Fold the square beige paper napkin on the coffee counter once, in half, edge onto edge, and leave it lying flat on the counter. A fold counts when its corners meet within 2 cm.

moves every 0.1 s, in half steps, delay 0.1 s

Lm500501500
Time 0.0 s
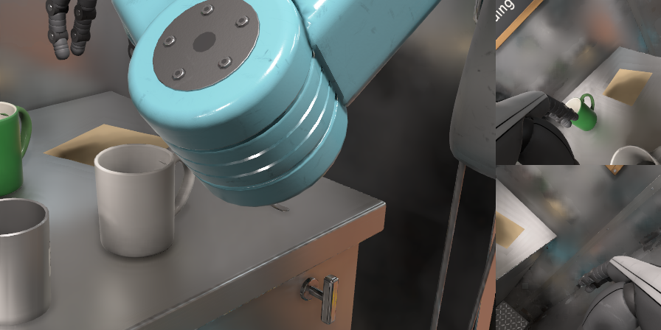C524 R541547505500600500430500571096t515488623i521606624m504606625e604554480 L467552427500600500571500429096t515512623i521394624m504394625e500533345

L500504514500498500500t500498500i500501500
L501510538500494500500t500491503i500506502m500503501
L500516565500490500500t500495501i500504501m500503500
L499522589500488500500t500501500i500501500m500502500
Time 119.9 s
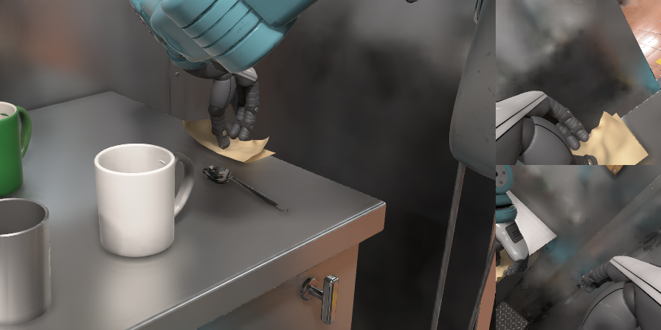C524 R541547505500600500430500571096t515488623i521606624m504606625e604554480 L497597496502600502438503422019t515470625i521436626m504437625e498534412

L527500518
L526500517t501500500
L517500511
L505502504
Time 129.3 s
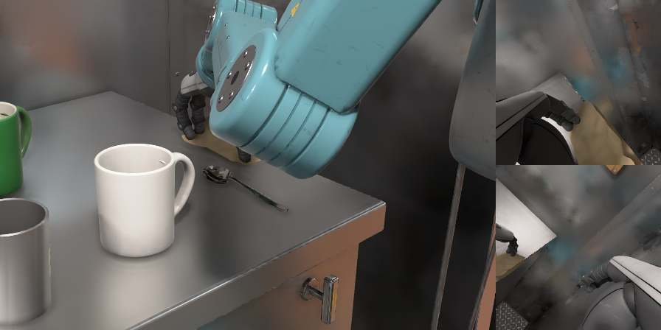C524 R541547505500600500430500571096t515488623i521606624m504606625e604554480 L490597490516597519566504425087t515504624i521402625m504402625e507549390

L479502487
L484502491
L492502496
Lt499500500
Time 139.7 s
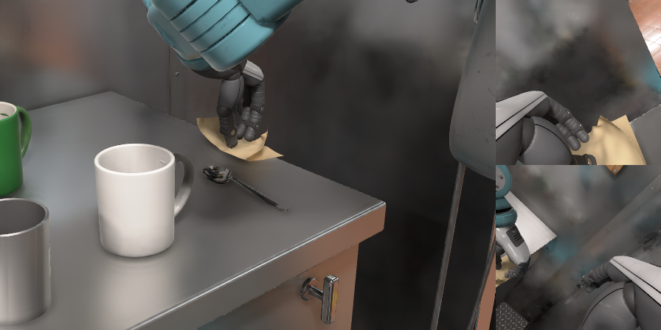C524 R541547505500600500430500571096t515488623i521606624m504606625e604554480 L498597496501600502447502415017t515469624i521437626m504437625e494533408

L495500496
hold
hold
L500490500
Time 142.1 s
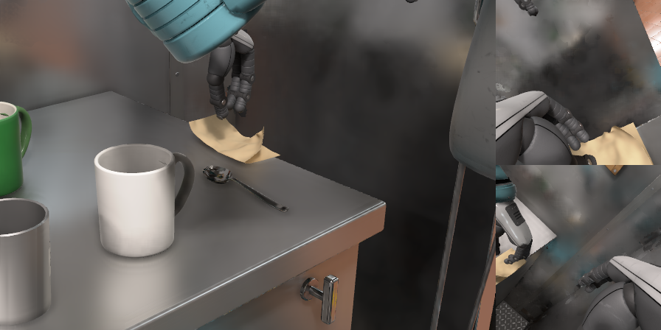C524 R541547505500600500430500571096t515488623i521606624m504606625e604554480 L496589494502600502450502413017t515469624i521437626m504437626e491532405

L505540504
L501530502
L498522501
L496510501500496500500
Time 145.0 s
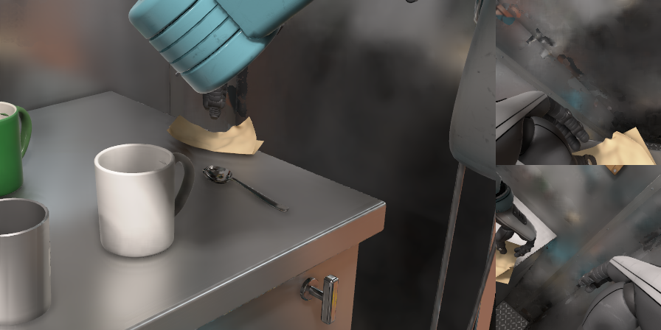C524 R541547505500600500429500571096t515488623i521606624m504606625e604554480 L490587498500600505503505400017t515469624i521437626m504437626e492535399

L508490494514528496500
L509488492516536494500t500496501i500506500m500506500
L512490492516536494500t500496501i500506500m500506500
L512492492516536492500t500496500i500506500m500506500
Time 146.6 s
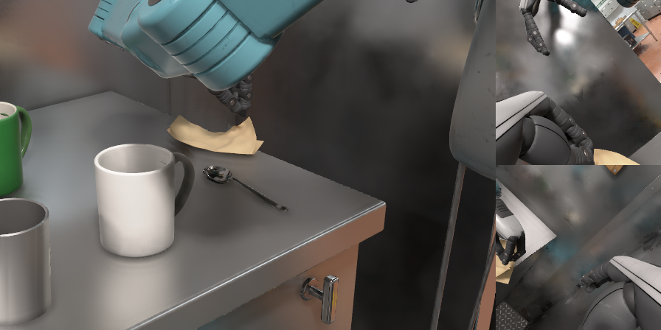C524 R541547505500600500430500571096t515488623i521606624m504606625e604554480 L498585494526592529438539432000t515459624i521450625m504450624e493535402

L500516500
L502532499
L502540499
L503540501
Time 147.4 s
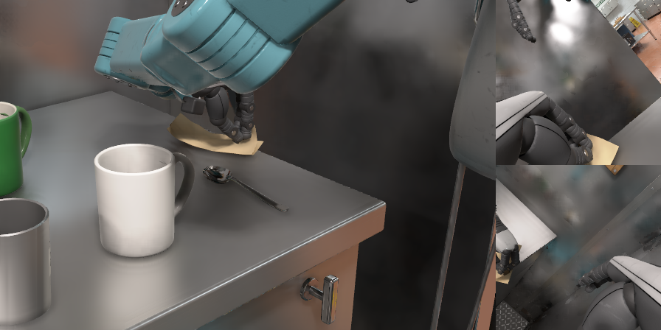C524 R541547505500600500430500571096t515488623i521606624m504606625e604554480 L499596494527592529439539432000t515459624i521449625m504450624e498537407

Lt501490497i500508497m500503499
hold
hold
hold
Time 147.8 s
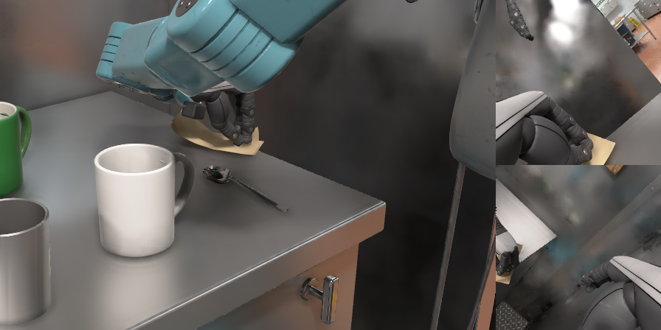C524 R541547505500600500430500571096t515488623i521606624m504606625e604554480 L499597495526592529438539432000t514458623i522450625m504451624e498537408

L502498503495500503500t502492497i499506497m501501499
L506496508489500509500t501498499i499501499m500497500
L509496511487500513500t501507500i500492500m500491500
L509498511484500516500t500512501i499489500m500488501
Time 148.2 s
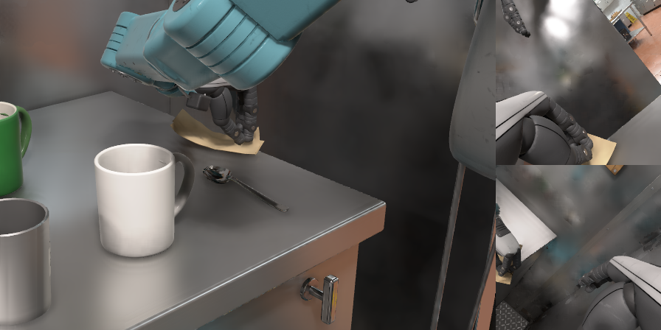C524 R541547505500600500429500571096t515488623i521606624m504606625e604554480 L500597496521595523436532430000t515459623i522448625m504448624e497537408

L509500511482500517500t500512501i500488500m500488501e487480513
L509502511479500519500e489478519
L507502507477500520500e492478524
L506504506477500520500e496480527
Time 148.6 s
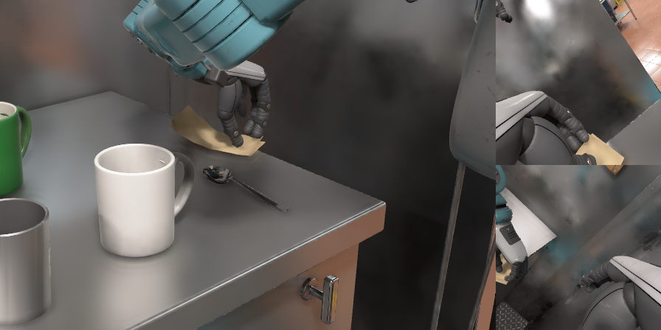C524 R541547505500600500429500571096t515488623i521606624m504606625e604554480 L501597497508599509433512426018t515470624i521436625m504436625e495532411

L502502503486500512500t501502500
Lt501501500
L500500500498500501500
hold
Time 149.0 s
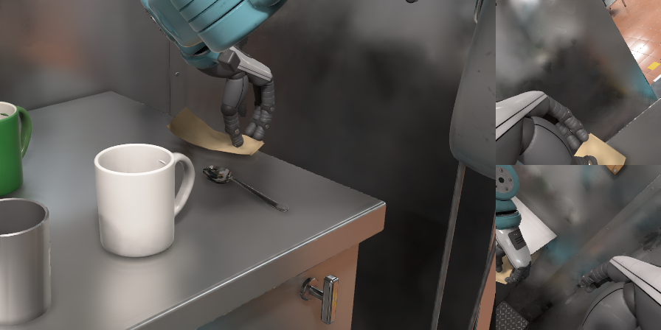C524 R541547505500600500430500571096t515488623i521606624m504606625e604554480 L501597497502600502433503426020t515471624i521436625m504436625e495531414

hold
hold
L501502502491500511500
L505506504482500524500
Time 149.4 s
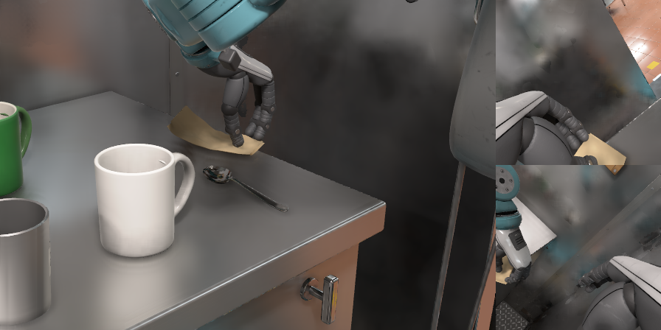C524 R541547505500600500430500571096t515488623i521606624m504606625e604554480 L501598497499600500433499426020t516471624i521436625m504436625e495530415

L507506507477500530500
L507506507477498530500
L506506506477498530500
L505508504477498530500t500496499i499502499m500502499
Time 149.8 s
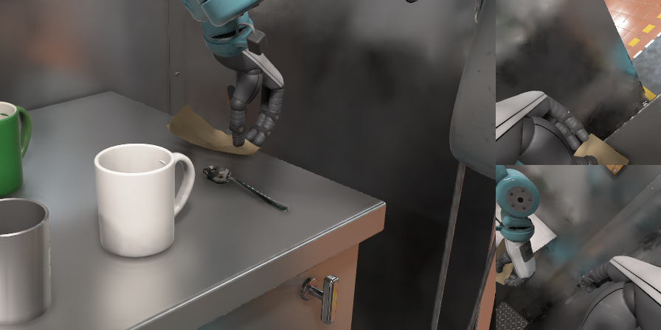C524 R541547505500600500430500571096t515488623i521606624m504606625e604554480 L502599498478596483437473428020t516471624i521436625m504436625e498526422

L503508505477498527500t500493499i499504499
L505506504482498524500
L504502502490500514500t500495499m500502500
hold
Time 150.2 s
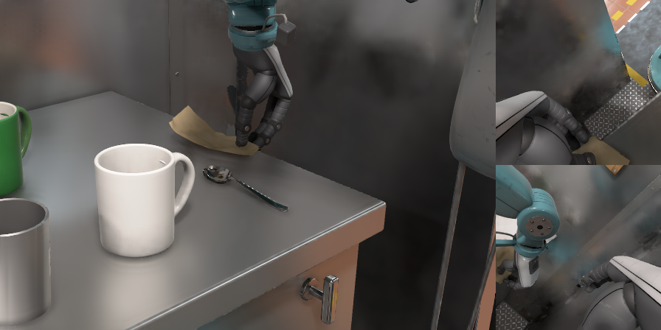C524 R541547505500600500430500571096t515488623i521606624m504606625e604554480 L502600498463588471444454432012t516466623i521439624m504437624e503523430

L498502501500500500500t500499500
Lt500501500
L500500500t500502500i500499500
Lt500502501i501499501
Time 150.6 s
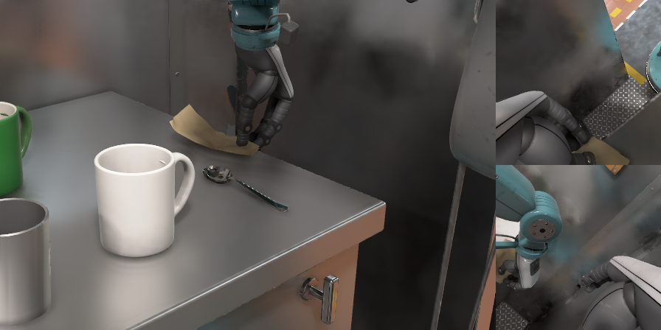C524 R541547505500600500430500571096t515488623i521606624m504606625e604554480 L502600498463588470444454432012t516466623i521439624m504438625e503523430

hold
Lt500501501m500499501
Lm500500501
L500500500501500497500
L499498498509500489500m500501500
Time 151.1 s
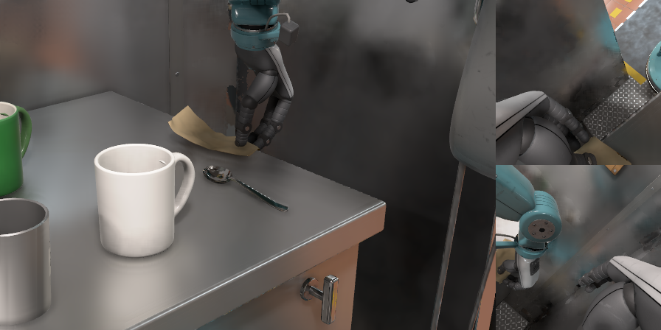C524 R541547505500600500430500571096t515488623i521606624m504606625e604554480 L502600498463588471444454432015t515468624i521438625m504438626e503523430

L499496498517502479500t500499500i500501500
L495492496523502473500
L495492496523502470500
L494492494523502470500m500501500
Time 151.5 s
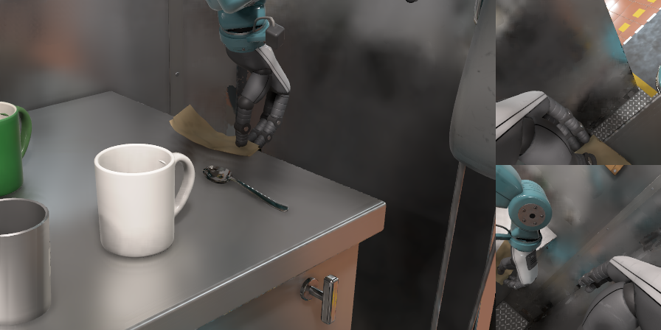C524 R541547505500600500429500571096t515488623i521606624m504606625e604554480 L502599498477596483437472428014t515467624i521439625m504438626e498527422

L494494494523502470500
L493494493523500470500
L493492493523500473500
L495480496520500479500
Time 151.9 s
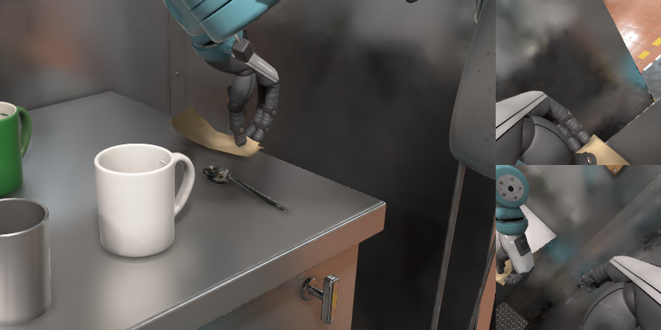C524 R541547505500600500429500571096t515488623i521606624m504606625e604554480 L501597497499600500433499426013t515467624i521439625m504439626e495531414

L496470498513500487500
L496456498504494495500e474488476
L493444493498488501500t500503500i500497500m500497500
L478438478495480503500
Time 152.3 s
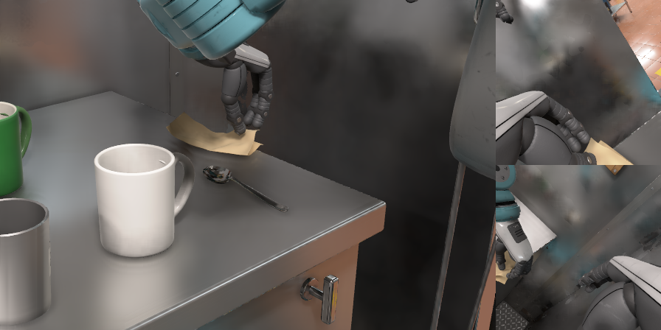C524 R541547505500600500429500571096t515488623i521606624m504606625e603554480 L501590497506600507436509424013t515467624i521439625m504439626e491529408

L464438464493472504500m500497500
L449446445491466504500
L447458439491468504500t500501500
L465478458495480503500
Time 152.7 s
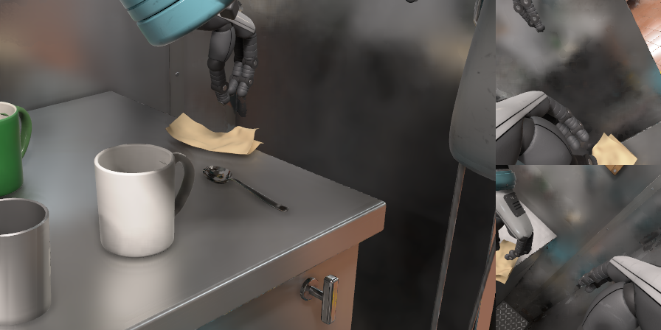C524 R541547505500600500429500571096t515488623i521606624m504606625e603554480 L492578488502600503453503412019t515470624i521436625m504436626e483524394

hold
hold
hold
L506504508502506496500m500501500
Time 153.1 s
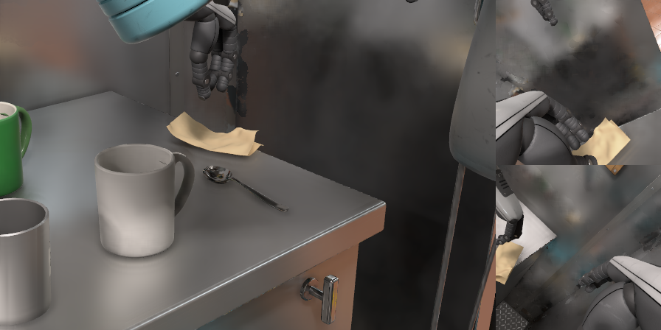C524 R541547505500600500430500571096t515488623i521606624m504606625e603554480 L489576484500600501458501409019t515470624i521436625m504436626e482524392

L514512517508512494500t500496499i499502499m500502499
L523522528512518492500t500498500i500501500m500502500
L528532532513522491500t500497500i500501500m500501500
L528540532515524490500t500495498i500503499m500502499
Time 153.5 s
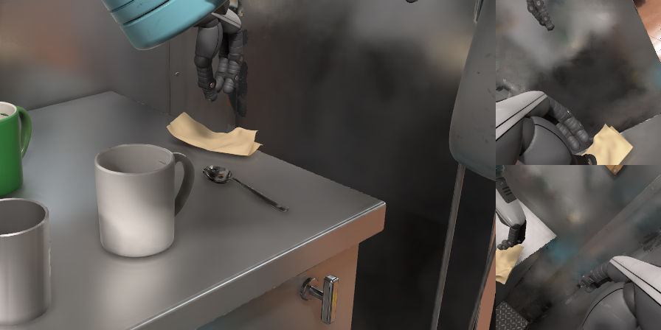C524 R541547505500600500430500571096t515488623i521606624m504606625e603554480 L493579489505600507449509414016t515468624i521437625m504438625e485527397

L526544528517524489500t500501500i500501500m501500500
L521544520515522490500m500499500
L513542516513518494500i500499501
L507540507506510498500
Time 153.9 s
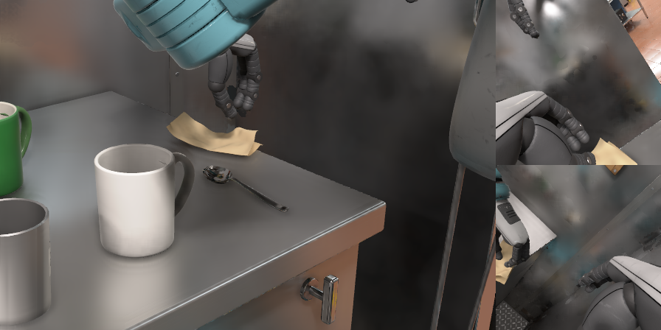C524 R541547505500600500430500571096t515488623i521606624m504606625e603554480 L498588495515598516437522426015t515468624i521438625m504438625e492533405

L505536504499504503500
L502530503493500507500
L502524503486500512500m500501500
L502516503482500517500
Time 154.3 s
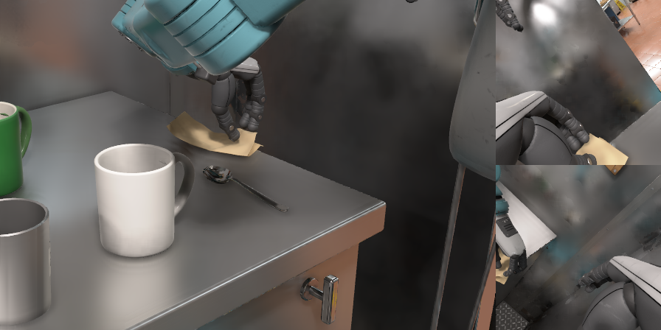C524 R541547505500600500430500571096t515488623i521606624m504606625e603554480 L499595495513598514434519427016t515469624i521438625m504437625e494533409

L503510505482500517500
L503504505487500513500
L506502506491500508500
L507500507
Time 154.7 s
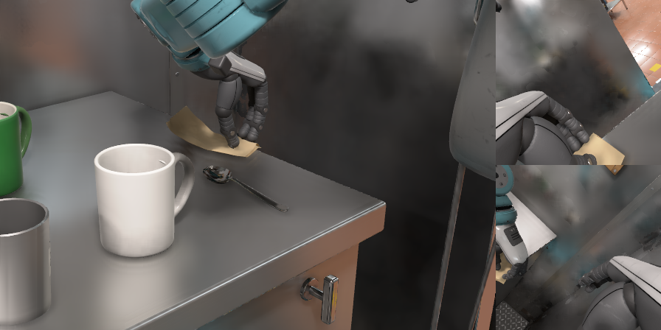C524 R541547505500600500429500571096t515488623i521606624m504606625e603554480 L499597496503600503433504426016t515469624i521438625m504438625e495531413

L508500509
L507500507
L506500506
hold
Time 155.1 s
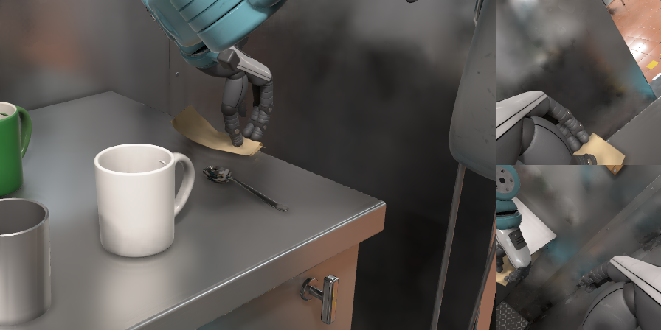C524 R541547505500600500430500571096t515488623i521606624m504606625e603554480 L501597497502600502433503426016t515469624i521438625m504438625e495531414

hold
hold
L504504502491500511500
L509506506481500522500e500476529
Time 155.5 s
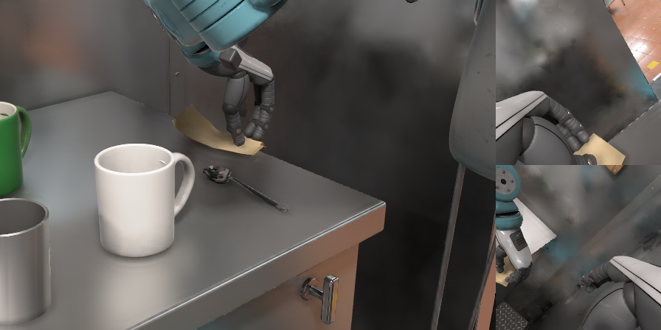C524 R541547505500600500430500571096t515488623i521606624m504606625e603554480 L501598498499600500433499426016t515469624i521438625m504438625e496530415

L508504509477500530500
L504506507477498530500
L506506506477498530500
L506506506477498530500
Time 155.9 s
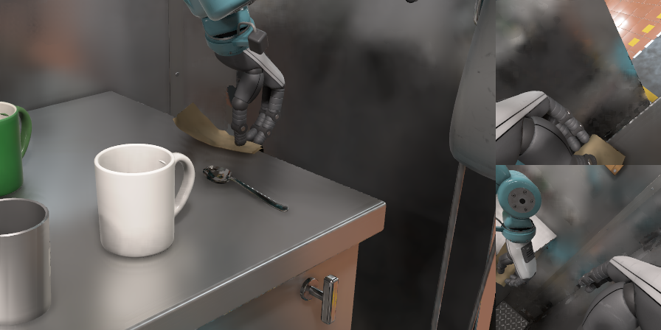C524 R541547505500600500430500571096t515488623i521606624m504606625e604554480 L502599498478596483437472428016t515469624i521438625m504438625e498525424

L506506506480498528500
L505508504482498524500
L502506503483498518500
L501504502486498514500
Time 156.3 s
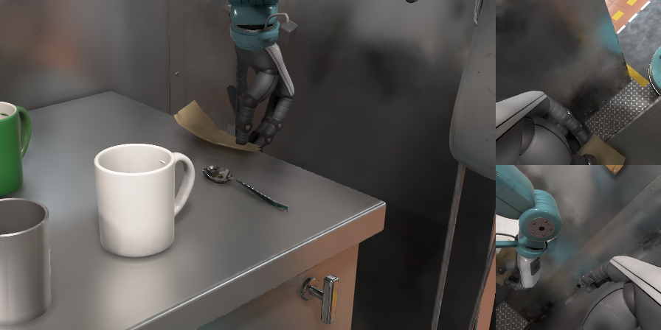C524 R541547505500600500430500571096t515488623i521606624m504606625e604554480 L502600499462587469444452432016t515469624i521438625m504438625e505522432

hold
L500500500497500502500
Lt500499500
hold
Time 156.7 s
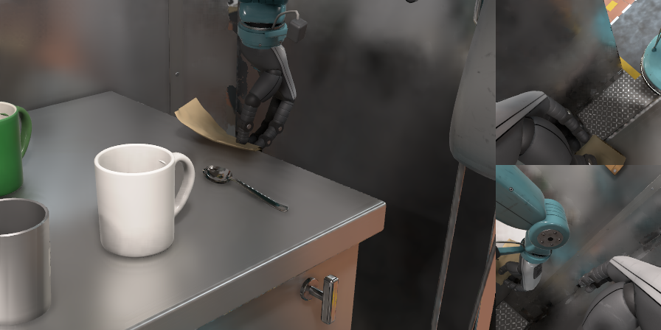C524 R541547505500600500430500571096t515488623i521606624m504606625e604554480 L502600499459585466446447434016t515469624i521438625m504438625e507522435

L500500500502500499500
L499498498511502488500
L497496495521502477500
L494494494524502472500
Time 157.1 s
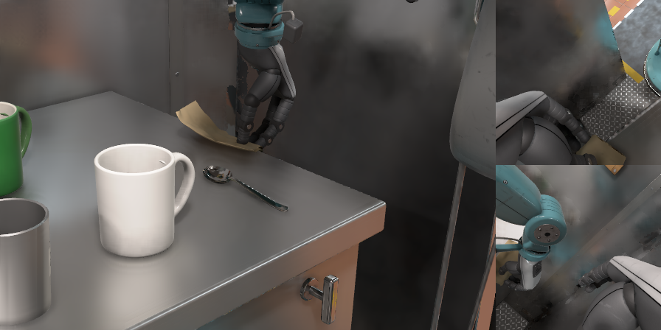C524 R541547505500600500429500571096t515488623i521606624m504606625e604554480 L502599499466590472442457431016t515469624i521438625m504438625e502523430

L494492494524502472500t500499501
L494492494523502470500
L494494494523502470500
L494496494521500474500t500500499
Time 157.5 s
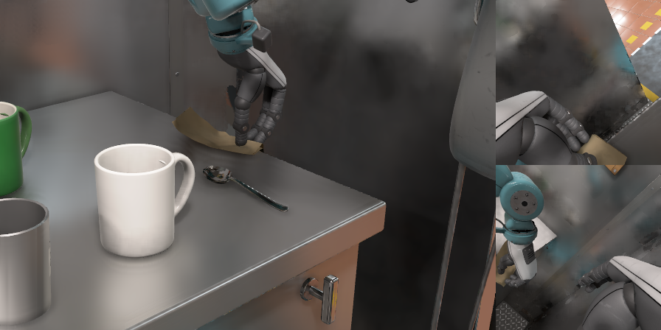C524 R541547505500600500429500571096t515488623i521606624m504606625e604554480 L502598498486598489434483427015t515468625i521438625m504438625e496527420

L495496496517500479500
L495496496514500481500
L495498496513500484500
L493500493509500489500
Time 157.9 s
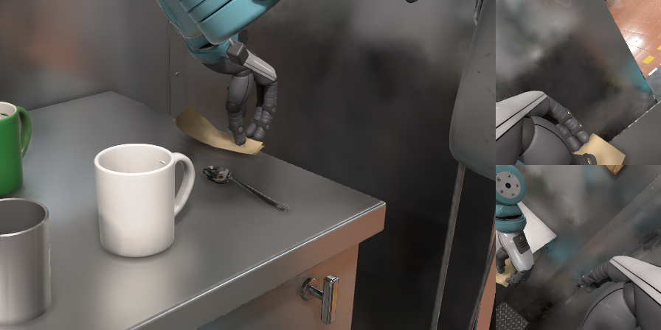C524 R541547505500600500429500571096t515488623i521606624m504606625e604554480 L501597498500600501433501426015t515469624i521438625m504438625e495530415

L489500491506500494500
L482500488501498497500
L476500485500496500500
L471500481500496500500
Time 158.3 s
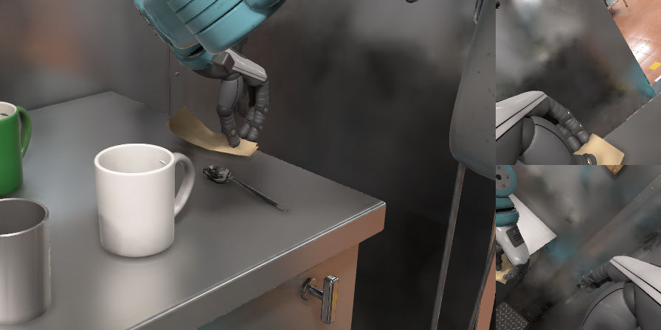C524 R541547505500600500429500571096t515488623i521606624m504606625e604554480 L498597496503600503434504425015t515468624i521438625m504438625e494531412

L472500480500496500500
L475500481500496500500e487494484
L481500486500496500500e488494486
L484500491
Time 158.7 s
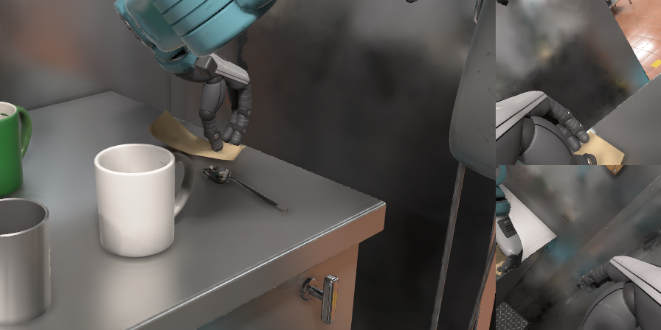C524 R541547505500600500429500571096t515488623i521606624m504606625e604554480 L493597492503600503437505423015t515468624i521438625m504438625e492530408

L492500496
L496500498
hold
hold
L500500500498510501500
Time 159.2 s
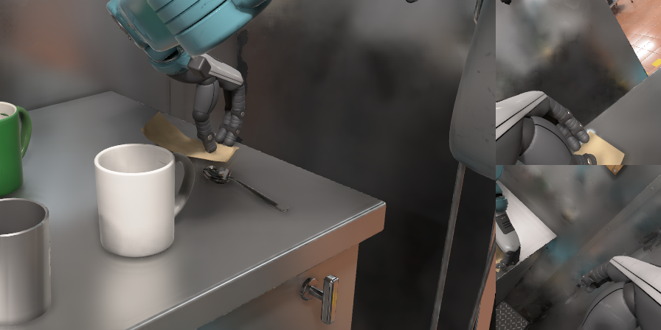C524 R541547505500600500430500571096t515488623i521606624m504606625e604554480 L491597491503600503437505423015t515468624i521438625m504438625e491530408

L501500497498520501500
L502500496498526501500
L501500494500526500500
L501500497500522500500
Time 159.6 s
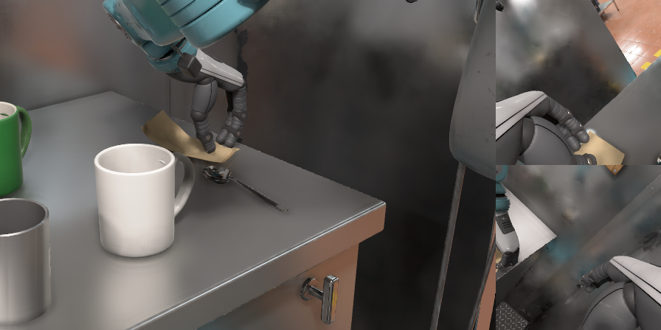C524 R541547505500600500430500571096t515488623i521606624m504606625e604554480 L492597490503600502426503432015t515469624i521438625m504438625e493528413

L499500498500516500500
hold
hold
hold
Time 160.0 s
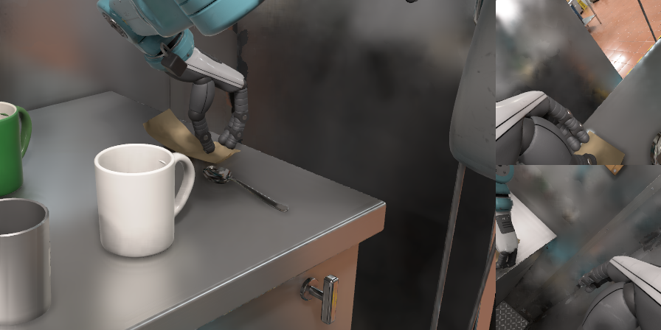C524 R541547505500600500430500571096t515488623i521606624m504606625e604554480 L492597490503600502420504440015t515469624i521438625m504438625e493527415

L500490500
L500476500
L496456498500492500500
L491442494500480500500
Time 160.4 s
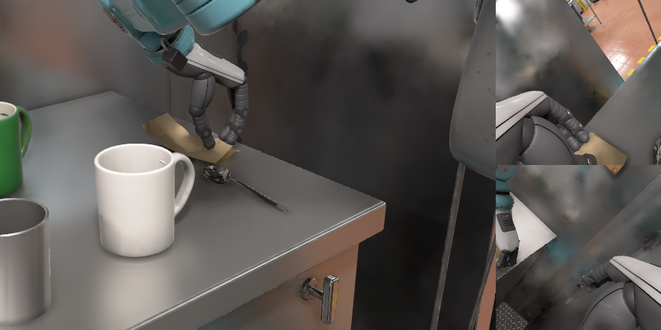C524 R541547505500600500429500571096t515488623i521606624m504606625e604554480 L492594490503600502421503439015t515469624i521438625m504438625e491527412

L476434482500470500500
L462434468500466500500e456478426
L450442454498462501500
L445452446497462499500
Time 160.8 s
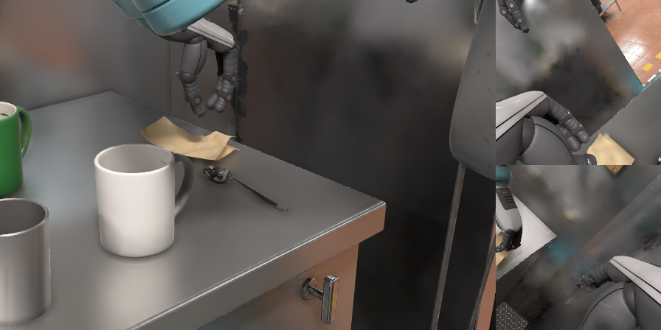C524 R541547505500600500429500571096t515488623i521606624m504606625e604554480 L486580485502600503436503423015t515469624i521438625m504438625e482523397

L445466446497464499500
L452478453500468500500
L471488471500480500500
hold
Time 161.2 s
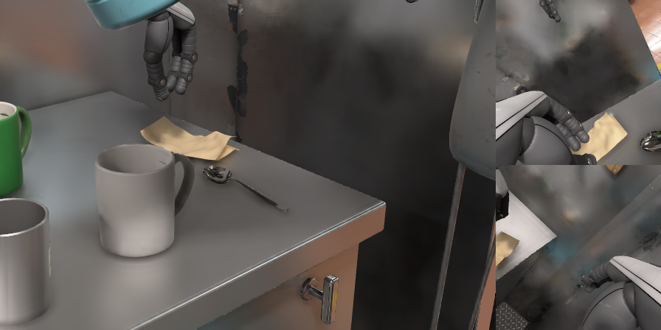C524 R541547505500600500429500571096t515488623i521606624m504606625e604554480 L475573475501600502457502410015t515469624i521438625m504438625e479520384

hold
hold
hold
L510506508502506499500t500499500i500501500m500501500
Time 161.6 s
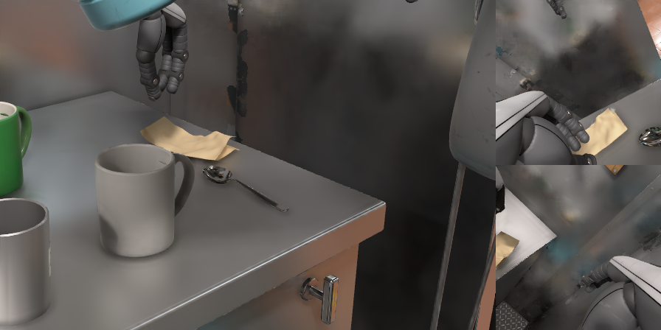C524 R541547505500600500429500571096t515488623i521606624m504606625e604554480 L474573474501600502458502409015t515469624i521438625m504438625e479520384

L519510518503514498500t500497499i500503499
L532518529506522494500t500499500i500501500
L539522537507528493500t500498500i500502500
L542530537510530493500t500495499i500503499m500502499
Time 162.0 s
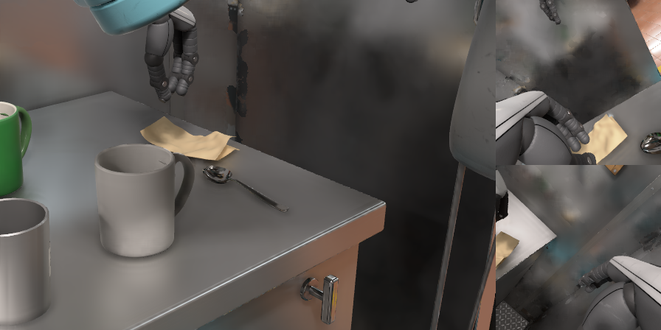C524 R541547505500600500430500571096t515488623i521606624m504606625e604554480 L479576479504600504448506415013t515467624i521440625m504439625e481523391

L541534535510532493500t500500501i500499500m500500501
L537540533510532493500m500500501
L532544529507530493500
L524546522506526494500
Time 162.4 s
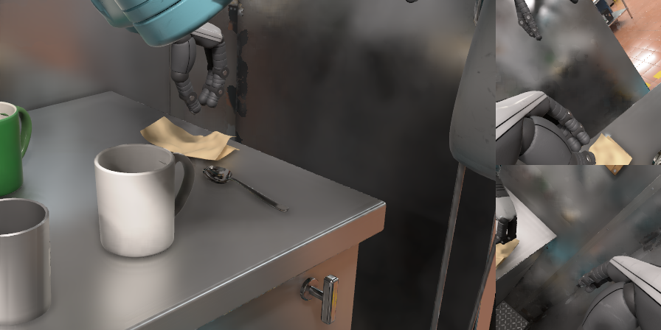C524 R541547505500600500430500571096t515488623i521606624m504606625e604554480 L488584486511599510430515430012t515466625i521439625m504439626e487527404

L517542518507522496500m500500499
L509538511504514499500
L505534504499504503500
L501530502494500509500
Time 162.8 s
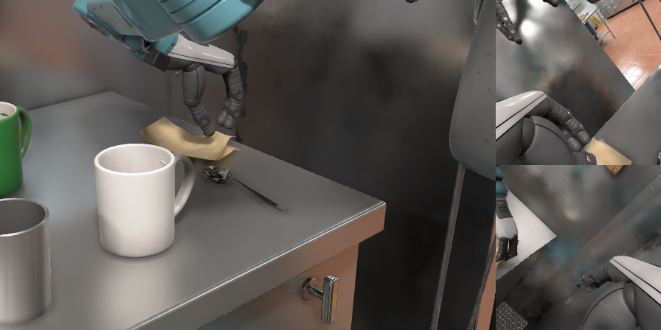C524 R541547505500600500430500571096t515488623i521606624m504606625e604554480 L491592490515598511422519441013t515467625i521439625m504439625e493528413

L501524502493500512500
L501516502490500514500
L504510502489498512500
L506504506492496510500
